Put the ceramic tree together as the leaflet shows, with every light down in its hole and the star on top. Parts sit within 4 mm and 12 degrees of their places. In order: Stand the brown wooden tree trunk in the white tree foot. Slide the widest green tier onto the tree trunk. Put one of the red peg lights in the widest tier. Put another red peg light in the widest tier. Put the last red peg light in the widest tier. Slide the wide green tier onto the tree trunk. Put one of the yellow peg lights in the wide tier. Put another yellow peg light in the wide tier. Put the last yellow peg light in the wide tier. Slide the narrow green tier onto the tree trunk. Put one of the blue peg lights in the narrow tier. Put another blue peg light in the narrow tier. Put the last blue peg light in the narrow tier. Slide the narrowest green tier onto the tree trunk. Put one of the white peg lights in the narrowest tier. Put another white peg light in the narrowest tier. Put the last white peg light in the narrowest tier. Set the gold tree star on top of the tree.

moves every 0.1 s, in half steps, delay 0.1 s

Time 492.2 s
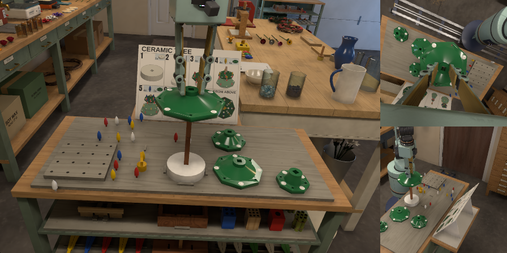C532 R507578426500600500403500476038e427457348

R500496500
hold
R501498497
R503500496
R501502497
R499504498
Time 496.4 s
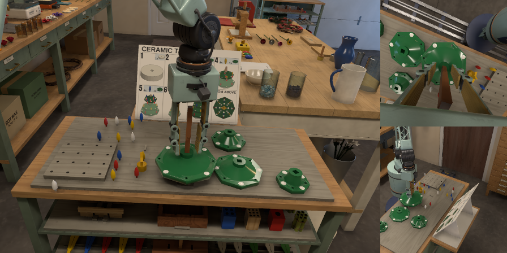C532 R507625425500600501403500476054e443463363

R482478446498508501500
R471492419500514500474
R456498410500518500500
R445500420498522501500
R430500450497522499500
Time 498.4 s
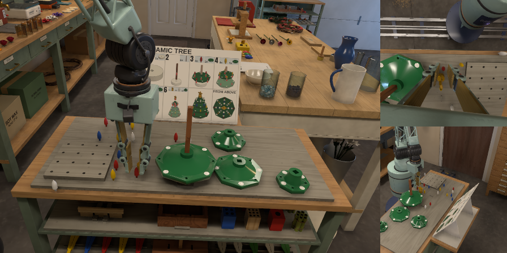C532 R470640413500600499401500512028e429459359

R497518504502500499500
R498508501
hold
hold
hold
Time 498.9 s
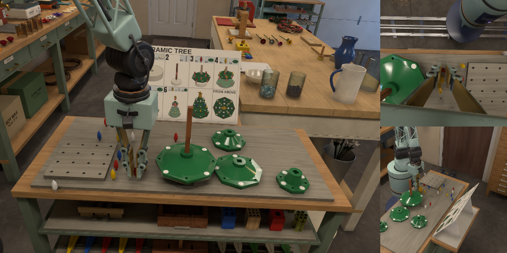C532 R470642414500600500401500512012e430460361

hold
R502492499
R508480498
R528454493500498500500
R552434488500494500500
R580436476498492501500
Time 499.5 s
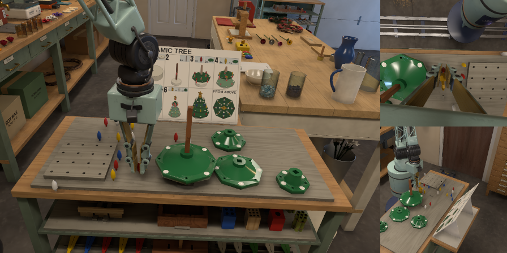C532 R476633412500600501400500510012e427458354

R601452470497490499500
R613474466497488499500
R609490468496490497500
R590502475495492494500
R562504481495494494500
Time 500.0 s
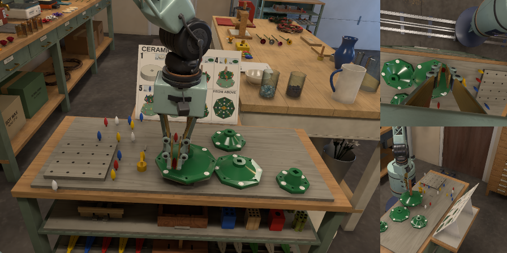C532 R503626405497600502400497501012e438460352

R530506489496496493500
R512508496
R502514499
R502518499
R502514499
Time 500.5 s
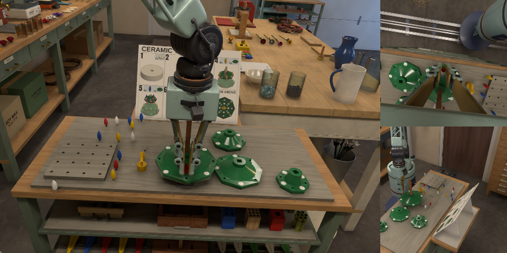C532 R507629404500600500400500499012e441461354

hold
hold
hold
R500502500
R500506500
R500510500
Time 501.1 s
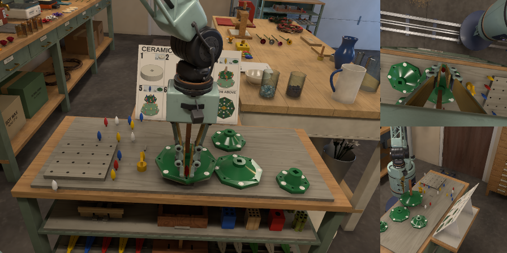C532 R507630404500600500400500499012e441461354

R500510500
R502508499
R502508499
R500508500
R500508500
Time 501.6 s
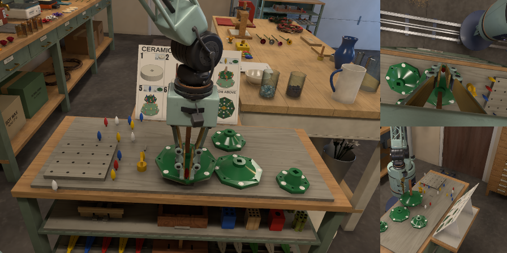C532 R507632403500600500400500499012e443462356

R500508500
hold
hold
hold
R500500500500500500514
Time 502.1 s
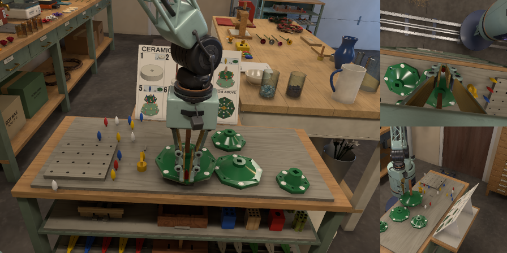C532 R507633403500600500400500499012e444462356

R500500500500500500513
hold
hold
hold
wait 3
R499492498
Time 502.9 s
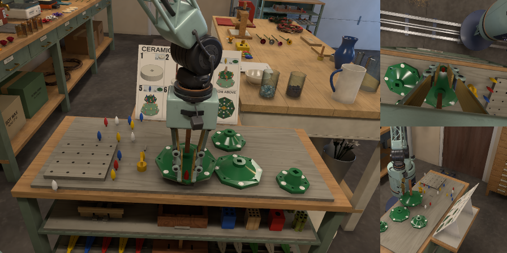C532 R507633403500600500400500499026e444462356

R499480498
R496458500500494500500
R487446504500486500500
R466450512500466500500
R444470523498444501505
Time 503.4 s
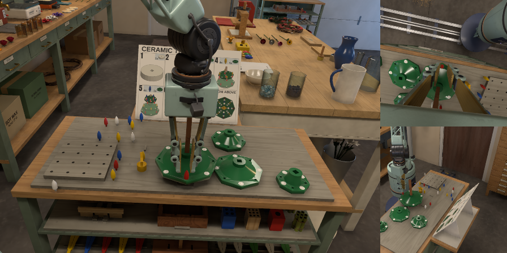C532 R504623404501600501401501486026e435459351

R425486533498426501500
R416496537499416503500
R411498537502410504500
R410498535500410504497
R408498535500410504500
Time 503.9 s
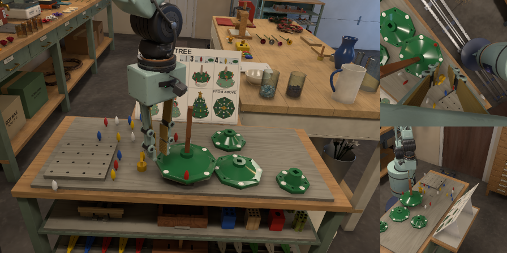C532 R482621413502600499439500421031e423457348

R408504535501412506500
R412514535501414506500
R418522536504418507500
R432540529502434508500
R452552520503454505500
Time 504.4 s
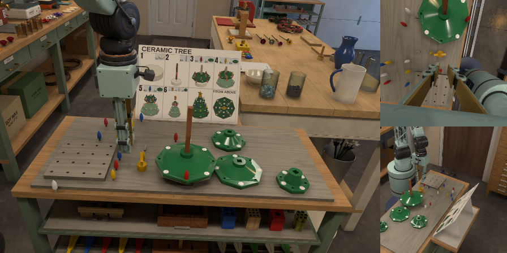C532 R460625422502600499510498401028e418456351

R472546512503476505500
R487526502503490505500
R497512499
hold
hold
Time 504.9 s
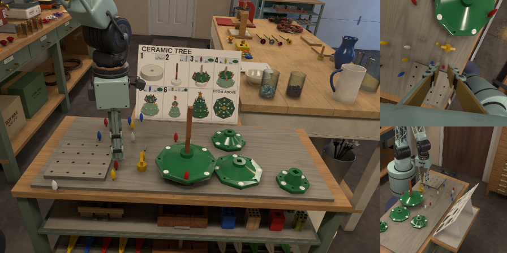C532 R456632423500600499522499402028e420458357

hold
R498520501
R496540500
R497546499
R499534498500500500481
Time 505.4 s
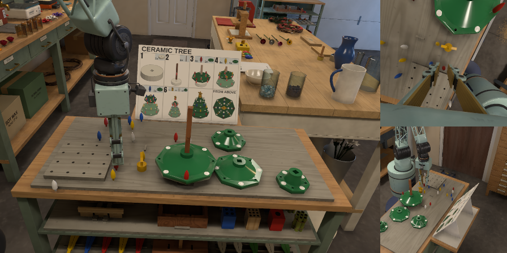C532 R455639423500600499522499402028e423459362

R499520498
R499508498
R501502497502500499500
hold
hold
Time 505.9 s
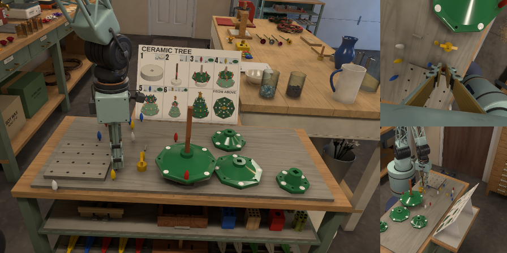C532 R456642423500600500522500402013e424460364

hold
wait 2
R500492500
R503480501500496500500
R508454498500482500500
R514432497500466500500
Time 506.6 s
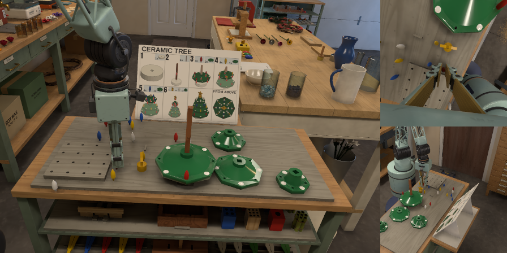C532 R456639423500600500525500403013e422458360

R519424497500446500500
R524432499498432501500
R527456500496426500500
R527480505497424499500
R526496507499422498500
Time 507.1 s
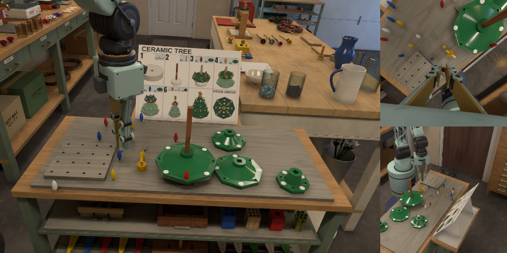C532 R462622423499600500574501432013e418456350

R525500505499424498500
R527500505499424498500
R527500505499424498500
R527500505502424499500
R529500504502426499500
